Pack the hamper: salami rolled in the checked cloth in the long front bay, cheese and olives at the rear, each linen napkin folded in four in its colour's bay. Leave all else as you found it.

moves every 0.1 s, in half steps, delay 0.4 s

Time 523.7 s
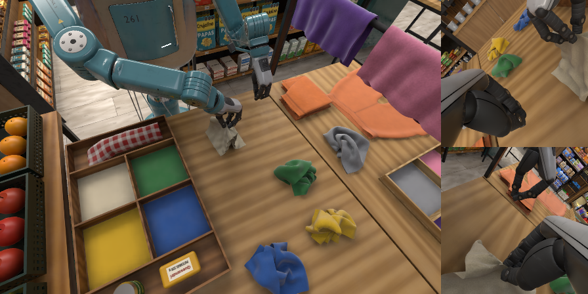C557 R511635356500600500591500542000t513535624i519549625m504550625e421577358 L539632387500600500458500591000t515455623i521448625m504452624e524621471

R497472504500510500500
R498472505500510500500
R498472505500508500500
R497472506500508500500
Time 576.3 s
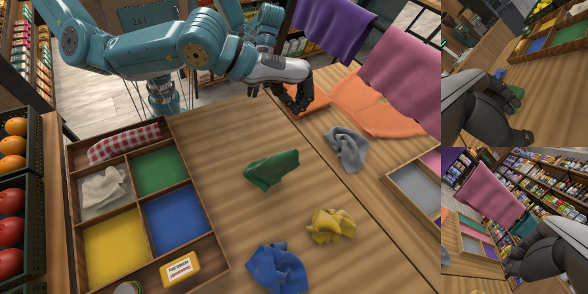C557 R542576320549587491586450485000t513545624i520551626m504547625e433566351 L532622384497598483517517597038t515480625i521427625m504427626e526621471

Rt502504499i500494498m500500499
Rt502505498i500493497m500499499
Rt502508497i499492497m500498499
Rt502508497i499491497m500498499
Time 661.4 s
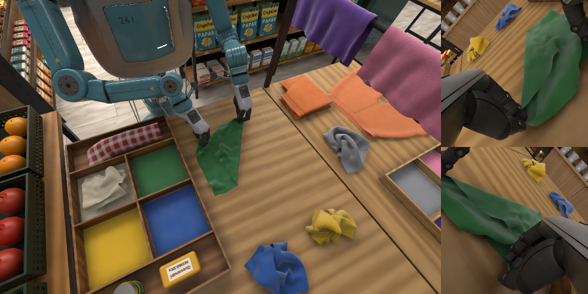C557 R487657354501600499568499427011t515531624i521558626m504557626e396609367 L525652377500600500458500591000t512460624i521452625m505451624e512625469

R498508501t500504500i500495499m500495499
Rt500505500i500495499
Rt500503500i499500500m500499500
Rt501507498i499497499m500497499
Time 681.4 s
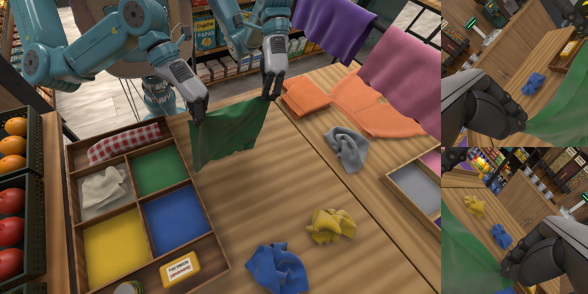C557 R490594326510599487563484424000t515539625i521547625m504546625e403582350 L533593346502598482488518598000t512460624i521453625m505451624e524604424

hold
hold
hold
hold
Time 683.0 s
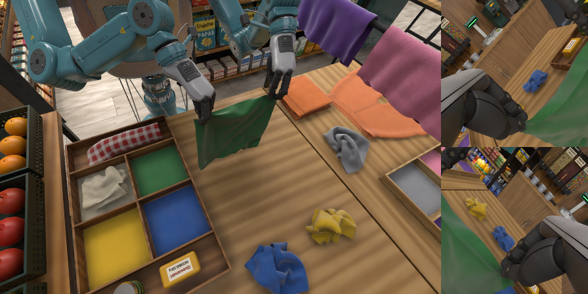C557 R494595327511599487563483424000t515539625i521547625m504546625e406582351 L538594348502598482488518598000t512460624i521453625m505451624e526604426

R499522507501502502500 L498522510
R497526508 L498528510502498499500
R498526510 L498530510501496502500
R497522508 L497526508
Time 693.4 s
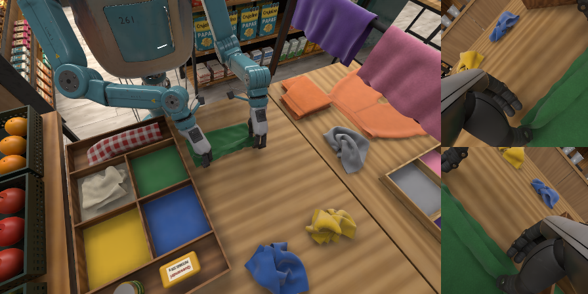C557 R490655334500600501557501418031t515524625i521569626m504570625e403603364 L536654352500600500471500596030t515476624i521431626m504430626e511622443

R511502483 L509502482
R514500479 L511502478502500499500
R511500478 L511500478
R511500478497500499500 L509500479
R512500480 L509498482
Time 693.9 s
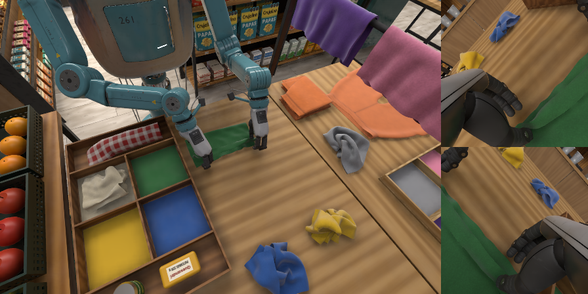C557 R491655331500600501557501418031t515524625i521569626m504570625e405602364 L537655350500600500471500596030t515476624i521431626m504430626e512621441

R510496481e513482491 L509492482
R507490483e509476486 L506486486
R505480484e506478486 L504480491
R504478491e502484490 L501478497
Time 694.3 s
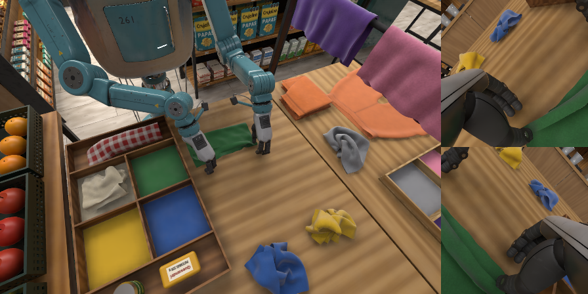C557 R494655327500600499557500418031t515524625i521569626m504570625e408600364 L540655345500600501471499596030t515476624i521431626m504430626e513618436

R501478497 L500478500
R500478500 L500478500
R500476500 L500478500
R498476501 L499476503
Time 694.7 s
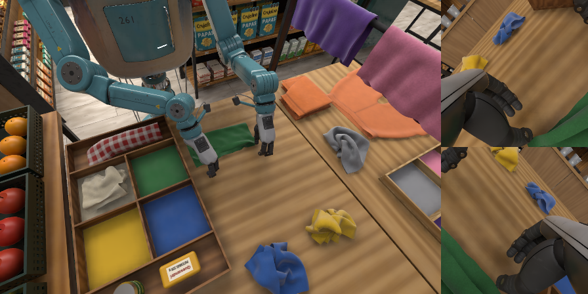C557 R495652324500600499557500418031t515524625i521569626m504570625e410596362 L541652343500600501471499596030t515476624i521431626m504430626e514617434

R497476504 L499476503
R498476505 L497476504
R498474505 L498476505
R498472505 L497474508
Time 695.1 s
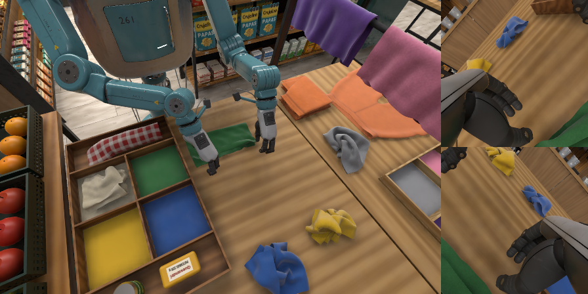C557 R495647324500600499557499418031t515524625i521569626m504570625e409594360 L541647343500600500471500596030t515476624i521431626m504430626e515616433

R497472506 L497474508
R497478506 L497480508
R497484506 L497484506
hold
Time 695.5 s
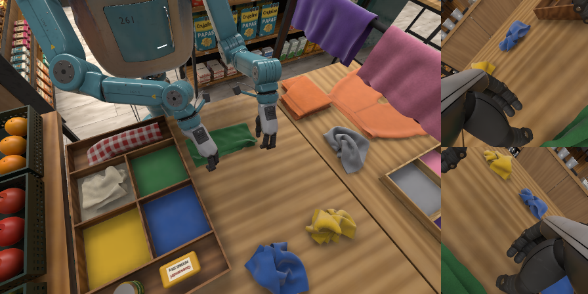C557 R494641325500600499557499418031t515524625i521569626m504570625e408593358 L540641345500600500471500596030t515476624i521431626m504430626e516615433

hold
R500500500
hold
hold
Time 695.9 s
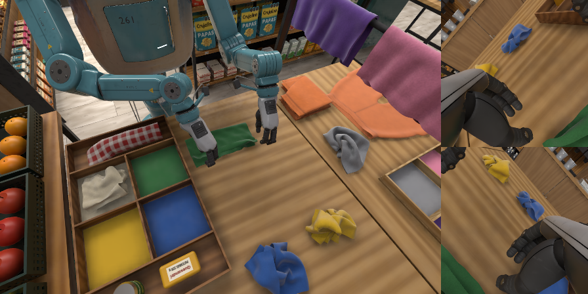C557 R494637326500600499557499418031t515524625i521569626m504570625e407593358 L539637346500600500471500596030t515476624i521431626m504430626e516615433

R501500506500494500500t500495500i500506500m500505500 L496502505
R502500512500486500500t500489500i500511500m500511500 L492504511500502500500
R500502518502478499500t500485500i500516500m500515500 L490506519500506500500
R500504522502472499500t500483500i500517500m500517500 L487506523500508500500
R501504524500470500500t500483500i500516500m500516500 L484510526500508500500
R502506526500468500500 L486512525500508500500
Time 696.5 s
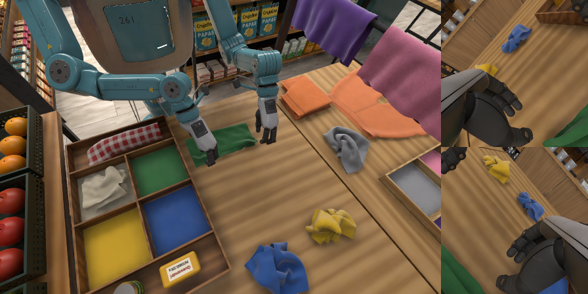C557 R494637327500600499560499420036t515521625i521572626m504573625e406593357 L539638347500600500471500596030t515476624i521431626m504430626e516616435

R500508527500468500500 L486512525500508500500
R501508529500470500500e485498492 L485512524500508500500
R500508530502470499500 L485514524500508500500
R499510528502468499500 L487514523498508501500
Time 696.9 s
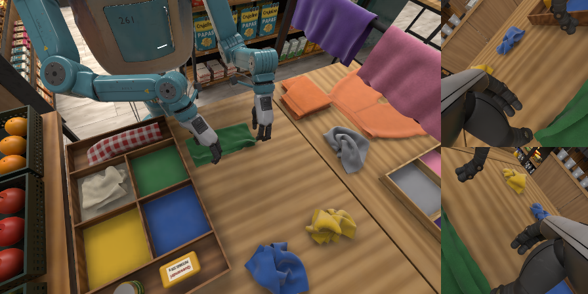C557 R494638331500600500573500432073t515503625i521591626m504591625e403594356 L536639351500600500476500597030t515476624i521431626m504430626e515618439

R500510530500468500500 L487514523500508500500
R500512530501470502500 L490514523500508500500
R498512530503470501500 L488516524501508502500
R499512532502468499500 L488516524501506502500
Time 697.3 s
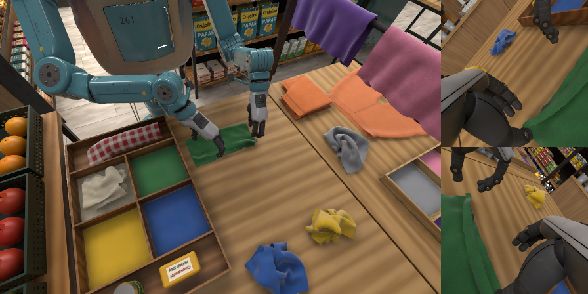C557 R494639337500600500587500450084t515497625i521596626m504596625e400594355 L533642356501600500482500598030t515476624i521431626m504430626e515621444

R499514537500468500500 L486516525500506500500
R498516539500470500500 L487518527500506500500
R497518538500470500500 L490520523500506500500
R497522533500470500500 L493522517500506500500
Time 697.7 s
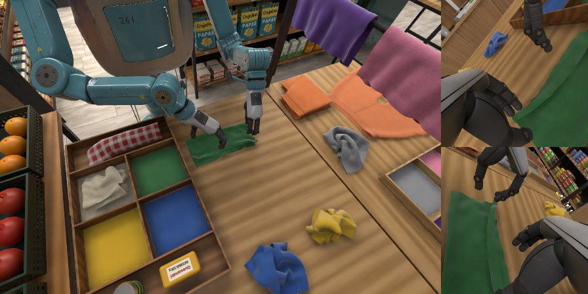C557 R494642345500600500597500475084t515497625i521596626m504596625e398595355 L530645362500600500488500599030t515476624i521431626m504430626e514623452

R498526522500476500500 L497524511
R499530512502484499500 L498526505500502500500
R500528504502492499500 L500524500500502500500
R499524503 L500518500
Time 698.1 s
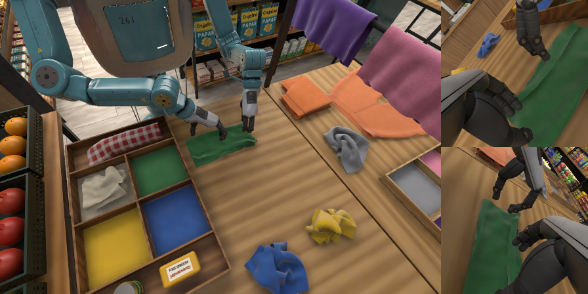C557 R493646353500600500600500498084t515497625i521596626m504596625e398596355 L528649367500600499493501600030t515476624i521431626m504430626e513624458

R500514500 L500510500
hold
hold
hold
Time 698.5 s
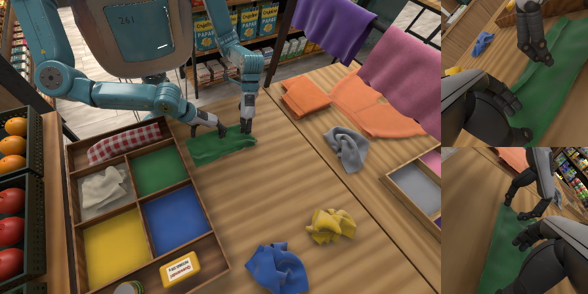C557 R493651355501600500600499508084t515497625i521596626m504596625e398597357 L527654368500600499494501600030t515476624i521431626m504430626e512625459

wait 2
L500502500
L500504500
L500506500
L500506500
L500506500
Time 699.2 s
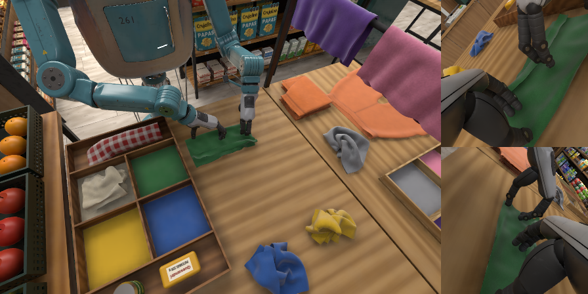C557 R493653355501600501600499508084t515497625i521596626m504596625e398598357 L527655368500600499494501600030t515476624i521431626m504430626e512625460

L498504501
L498504501
L500506500
L500506500
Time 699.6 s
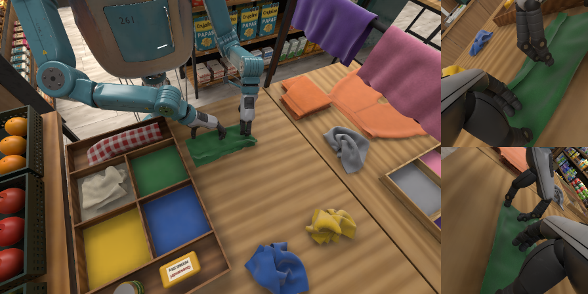C557 R493653355501600501600499508084t515497625i521596626m504596625e398598357 L528656368500600499494501600030t515476624i521431626m504430626e512625460

Lt500499500
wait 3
R500510496498498501500
R501518493
R502516490 Li500499500
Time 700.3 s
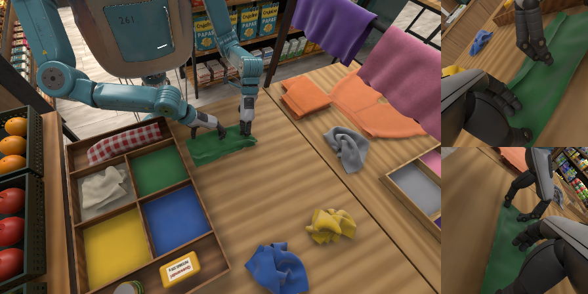C557 R493653355501600500600499508084t515497625i521596626m504596625e398598357 L527657368500600499494501600030t515476624i521431626m504431625e512625460

R503508489501500502500 Li500499499m501500499
R504502487 L500504500
R505500484 Lt501499500
R507500483 Lm500500501
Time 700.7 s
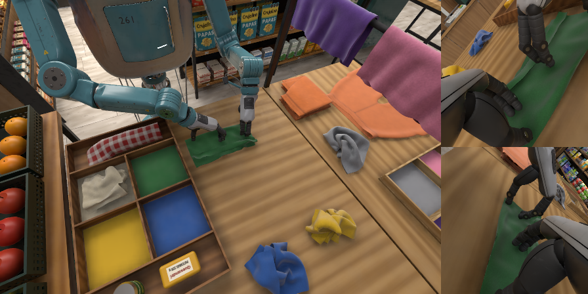C557 R493656354500600500600500509084t515497625i521596626m504596625e399598358 L527657368500600499494501600030t515476624i521431626m504431625e512625460

R509500482 Lt501498500i500498501m499499501
R509500482 Lt501493499i500502500m499501500
R509500482 Lt501489498i500505499m500503499
R509500479 Lt501490498i500506499
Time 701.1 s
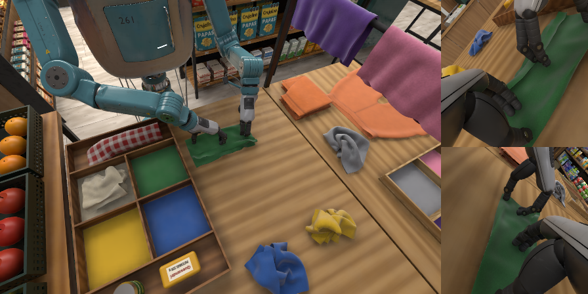C557 R494656351499600500600501509084t515497625i521596626m504596625e401597358 L527657368500600500494500600030t515476624i521430625m505431625e512625460

R509500479 L500504500t500496499i500503500
R509500479 L500504500t500501500
R509500479 Li500499501
R508500480 Lt500503501m500500501
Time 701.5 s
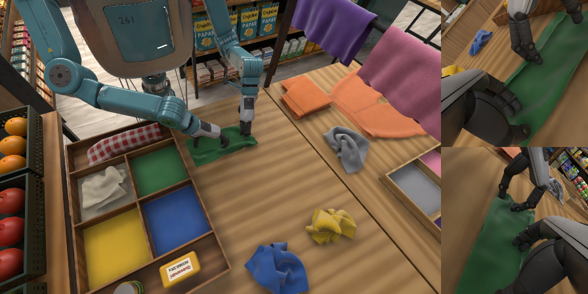C557 R496656346499600500600501509084t515497625i521596626m504596625e404596358 L527657368500600500494500600019t516467623i521434624m504433624e512625460

R508500480 L501506502i500498501
R507502478 Lt500502501
R506500481
R506500481e515484499 L501506502
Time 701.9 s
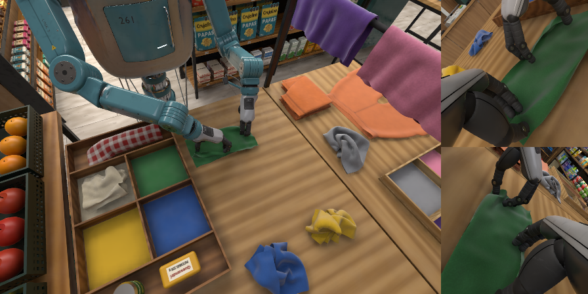C557 R498656342499600500600501509084t515497625i521596626m504596625e408594359 L527657368500600499494501600019t516468623i521435625m504434625e512625460

R508500480e518482500
R507502478500502500500e520484503 L501504502
R505502479e521484505
R506500481e523484509 Lm500501500
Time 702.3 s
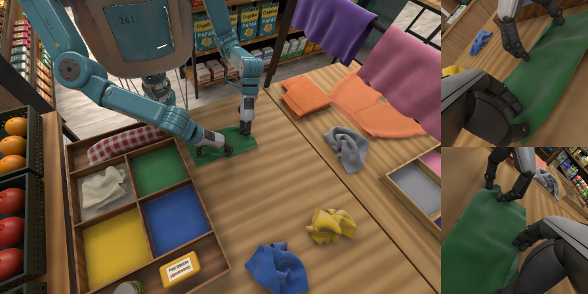C557 R499656338499600500600501509084t515497625i521596626m504596625e412592360 L527657368500600499494501600019t516468624i521435625m504434625e512625460

R505500479e526482511
R506500481500502500500e531480516
R504500482
R502500487 Li500499500
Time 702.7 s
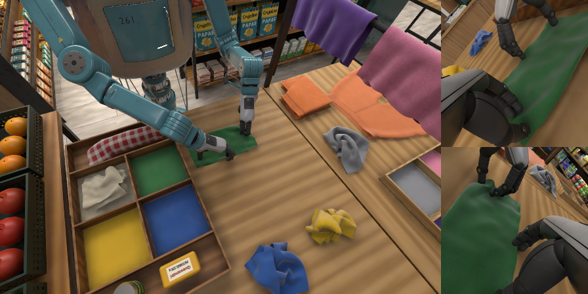C557 R500656334499600500600501508084t515497625i521596626m504596625e417588361 L527657368500600499494501600020t516469624i521434625m504434625e512625460

L500506500
hold
R500500500
hold
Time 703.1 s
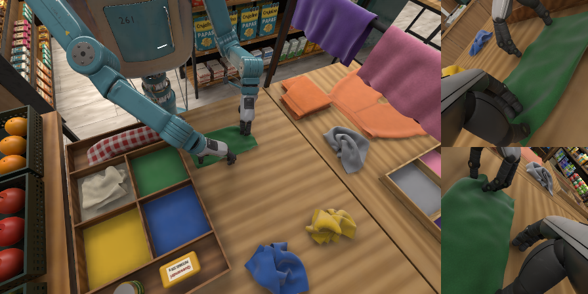C557 R501656330500600500600500507084t515497625i521596626m504596625e423585364 L527657368500600499494501600020t516469624i521434625m504434625e512625460

hold
R500492500t500502500i500499500m500497500 L501496502
R498484501t500507500i500493500m500491500 L501486502t500503500i500497500m500498500
R497478506499500498500t500511500i500489500m500488500e459498465 L500474500503500501500t500507500i500496500m500495500
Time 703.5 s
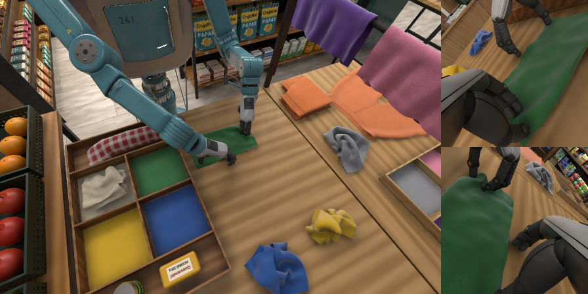C557 R501656330499600500600500507084t515497625i521596626m504596625e423585364 L527657368500600499494501600019t516469624i521434625m504434625e512625460

R495472512t500510499i500490499m500488500 L499466503t500509500i500495500m500494500
R495472516500494500500t500510499i500490499m500495500 L501462506500494500500
R501474520500488500500t500503500i500495500m500495500 L501464511500488500500
R505474522500486500500t500504500i500497500 L502466517500484500500
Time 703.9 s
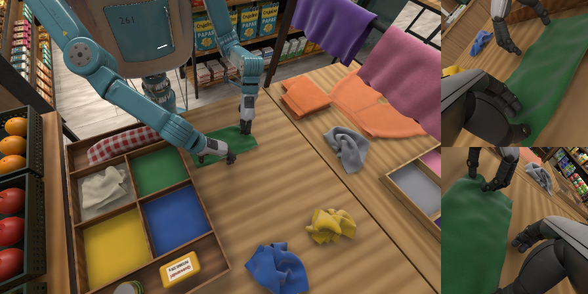C557 R501653331500600500600500507070t515504625i521589626m504588625e418585360 L527654368500600500495500600025t515472624i521432625m504432625e513625459

R508476525502486499500t500506500i500496500 L502466521500484500500
R509478527502486499500t500501500i500499500 L501468524500486500500
R511480530500486500500t500504500i500497500m500498500e507482496 L501470524500486500500
R510484528500486500500t500499500i500501500m499500500 L501470524500484500500
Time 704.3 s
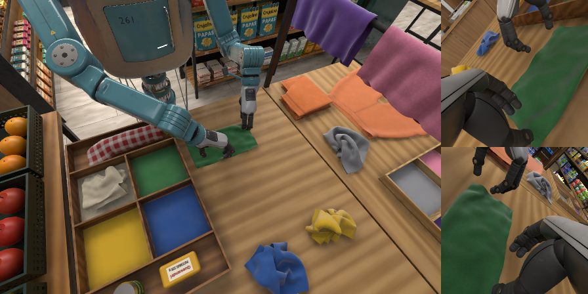C557 R501648334500600499599500513055t515511624i521580625m505581625e414583356 L527647370500600500489500599035t515478624i521428625m504428625e513624459

R510486528500484500500 L501472524497484499500
R509490529501484502500m500501500 L502472526497484499500
R511490530501484502500 L502472526497484499500
R512490532500486500500 L502474526497484499500
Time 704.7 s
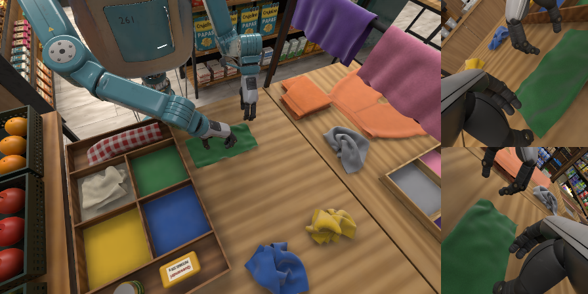C557 R503643341500600499597500524048t515516624i521578625m504578625e415580356 L528639376500600500476500597035t515479624i521428625m504428625e512625462

R511492530500486500500 L501476529497486499500
R508496525500488500500 L501480524497488499500
R507498519500490500500 L502486517499490498500
R506500511
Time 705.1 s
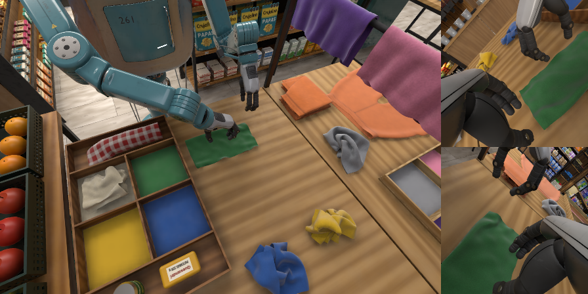C557 R505641346500600500594500534050t515514624i521579625m504579625e417580357 L528634380501600497466503594035t515479624i521428625m504428625e511625464

R502500504 L499498503
L500500500500500500500
hold
hold
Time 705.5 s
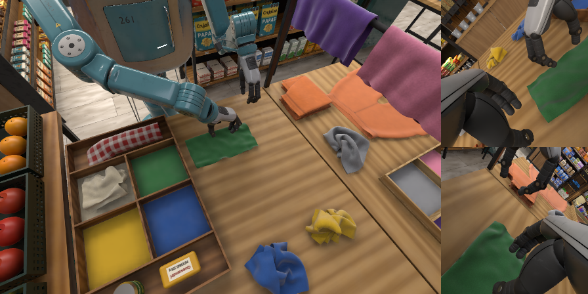C557 R507640351500600499591500542050t515514624i521579625m504579625e420579359 L529630385502600496458505591035t515479624i521428625m504428625e509626466

L500500500
R500502500
R500506500
R500512500
R500520500
R500526500
R501528502
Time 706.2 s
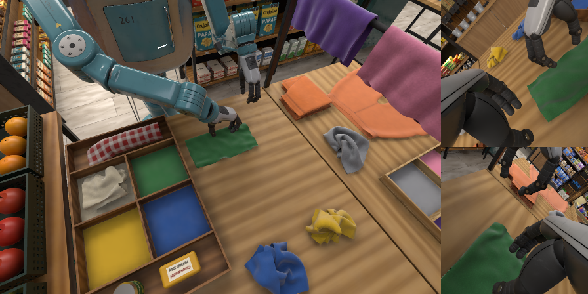C557 R507640351500600500591500542050t515514624i521579625m504579625e420580359 L529630385502600496458505591035t515479624i521428625m504428625e509626466

R500528500
R500528500
R503526501
R502526499
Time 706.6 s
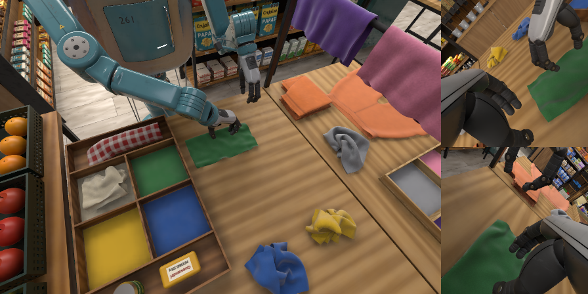C557 R507645351500600500591500542050t515514624i521579625m504579625e421582361 L529630385502600496458505591035t515479624i521428625m504428625e509626466

R500528500502500499500
R500524500
R501516502
hold
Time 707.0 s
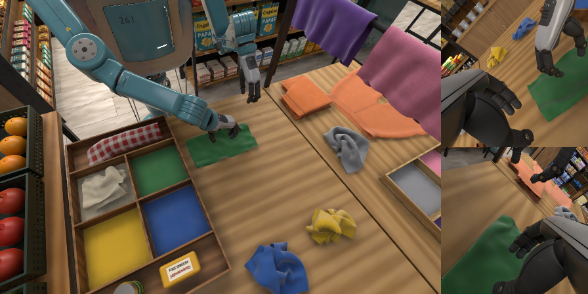C557 R507650351500600500591500542050t515514624i521579625m504579625e424584365 L529630385502600496458505591035t515479624i521428625m504428625e509626466

hold
hold
hold
hold
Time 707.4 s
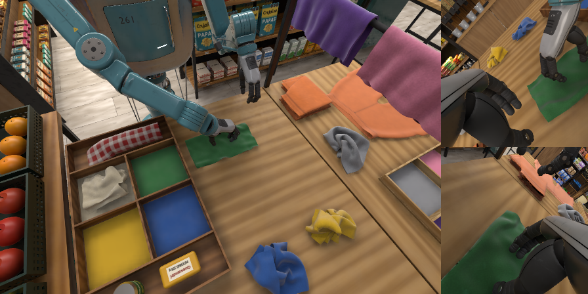C557 R507655352500600501591499542050t515514624i521579625m504579625e426585368 L529630385502600496458505591035t515479624i521428625m504428625e509626466

R500502500
R500504500
R500504500
R500504500
R500504500
R500504500
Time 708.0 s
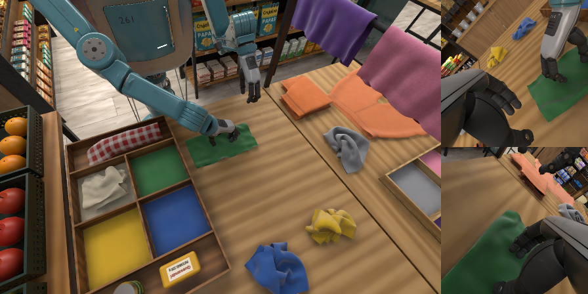C557 R507655352500600500591500542050t515514624i521579625m504579625e426585368 L529630385502600496458505591035t515479624i521428625m504428625e509626466

R500504500
R500504500
R500504500
hold
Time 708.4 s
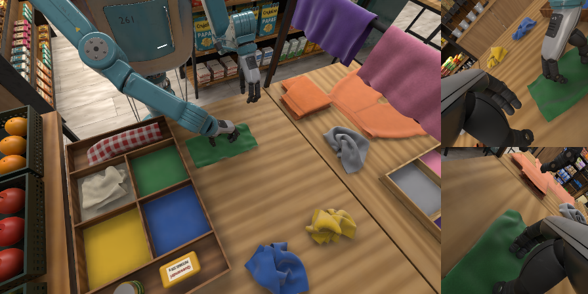C557 R507656352500600500591500542050t515514624i521579625m504579625e427585369 L529630385502600496458505591035t515479624i521428625m504428625e509626466

R500504500
R500506500
hold
Rt500501500
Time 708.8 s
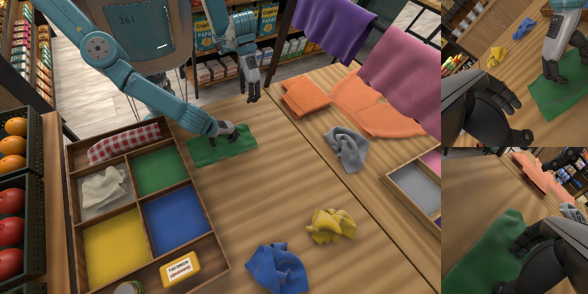C557 R507657352500600500591499542050t515514624i521579625m504579625e427585369 L529630385502600496458505591035t515479624i521428625m504428625e509626466

hold
hold
Rt500502501
hold
Rm499501501
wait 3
R497506499m501501500
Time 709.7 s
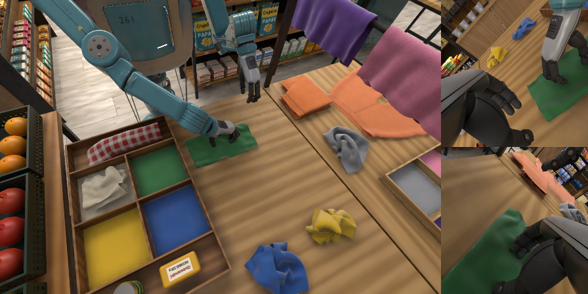C557 R508657352500600500591500542050t515514625i521579625m504579625e428585370 L529630385502600496458505591035t515479624i521428625m504428625e509626466

Rt499502499
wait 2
Rt500502500i500499500m500499500
Rt500505500i500495500m500495500
hold
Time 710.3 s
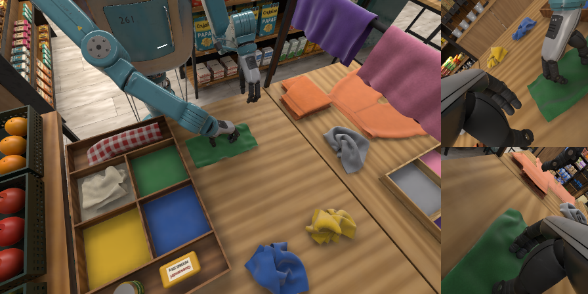C557 R507657352500600500591500542050t515515624i521579625m504580625e428585370 L529630385502600496458505591035t515479624i521428625m504428625e509626466

Ri500496500m500495500
R500506500t500504500i500496500m500495500
Rt500504500i500496500m500495500
Rt500504500i500496500m500495500
Rt500505500i500496500m500495500
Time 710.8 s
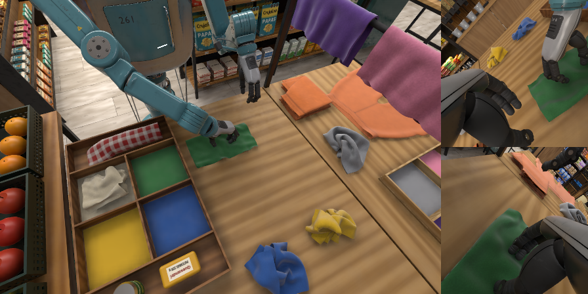C557 R507657352500600500591500542043t515517624i521574625m504575625e428585370 L529630385502600496458505591035t515479624i521428625m504428625e509626466

Rt500505500i500496500m500495500
Rt500505500i500496500m500495500
R498508501t500506500i500496500m500495500
Ri500496500m500495500
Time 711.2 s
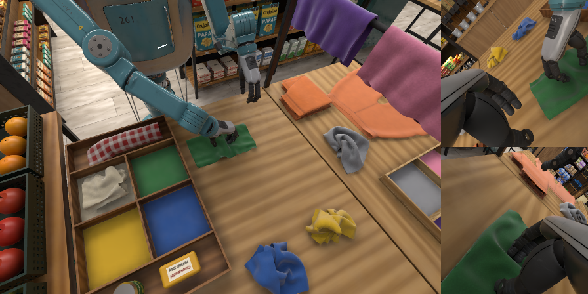C557 R508657352500600500591500542036t515519624i521570625m504569625e429585370 L529630385502600496458505591035t515479624i521428625m504428625e509626466

R498506501t500506500i500496500m500495500
Rt500507500i500496500m500495500
Rt501507500i500496500m500495500
Rt501507499i500495500m500495500
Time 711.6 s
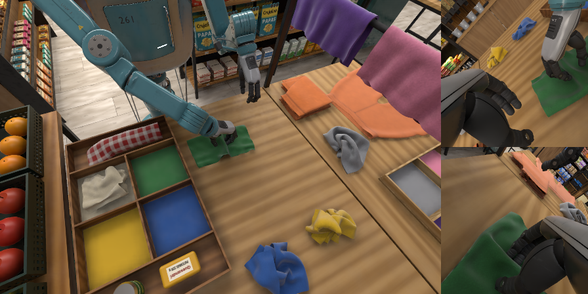C557 R507657352500600500591500542027t515521625i521565625m504563625e429585370 L529630385502600496458505591035t515479624i521428625m504428625e509626466

Rt501508499i500495500m500495500
Ri500495500m500495500
Rt500506500i500495500m500495500
Rt500505500i500494500m500495500
